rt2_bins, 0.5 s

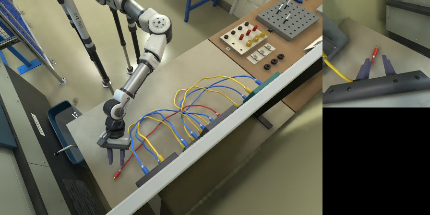R 877 -352 50, 54 -46 -70, -65 -76 0, 35. Base. Camera 1066 -259 769, -35 24 -90, 58 82 -1

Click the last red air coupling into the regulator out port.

0 153 110 107 128 128 128 175 128 128 128
